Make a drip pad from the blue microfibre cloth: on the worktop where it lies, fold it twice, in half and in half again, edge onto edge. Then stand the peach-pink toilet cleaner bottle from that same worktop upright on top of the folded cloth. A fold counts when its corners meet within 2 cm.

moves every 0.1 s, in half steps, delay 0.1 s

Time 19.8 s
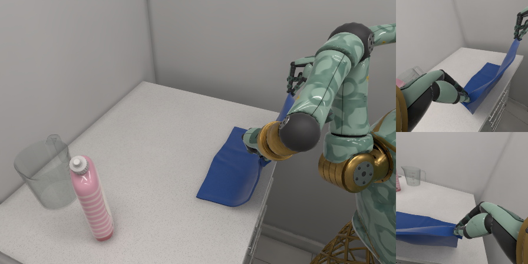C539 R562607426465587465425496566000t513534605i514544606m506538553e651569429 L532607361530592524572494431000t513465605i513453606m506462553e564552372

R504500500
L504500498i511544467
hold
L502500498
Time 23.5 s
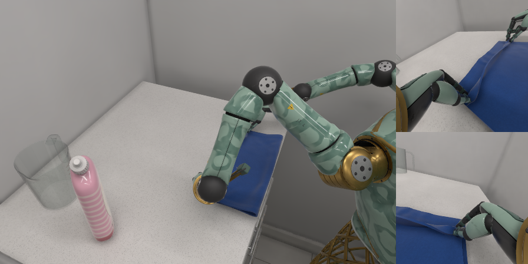C539 R537650438458584465427491568000t513531604i514547605m506537557e625598431 L508650372541589522567488426000t513468605i514452605m506463557e529569368

Rt500480499i499522499m500499504 Lt499522498i498480498
Rt500491500i500509500 Lt499510500i499491500
Rt500498500i500501500m500500502 Lt500502501i500499501
Lt500498501
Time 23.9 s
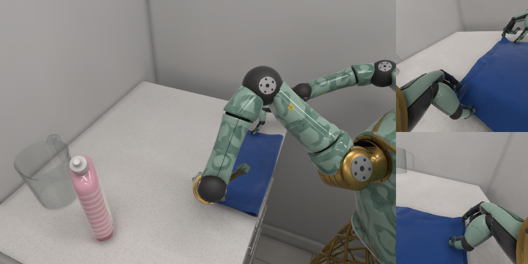C539 R537650438458584465427491568025t513513604i513566605m506536561e625597431 L508650372541589522567488426025t512487604i512434605m506463562e529569368

hold
hold
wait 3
R502498496502500502500 L498498502500500502500
R488490503503504508500 L485490508501498508500
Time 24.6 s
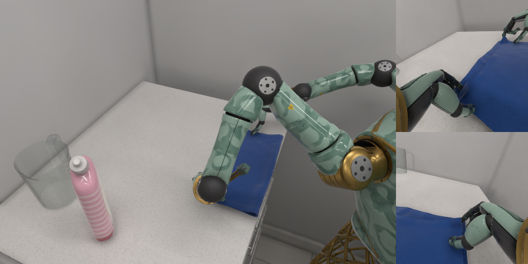C539 R536650438458584466427491568023t513515604i513564605m506536563e624597431 L508650372540589522567488426022t513485605i513436606m506463562e529569368

R475476509505506512500 L473476515503496512500
R478448504509504509500 L474448519505496512500
R493424495513498507500 L486430524503502510500
R516424476524484501500 L508444537499514508500
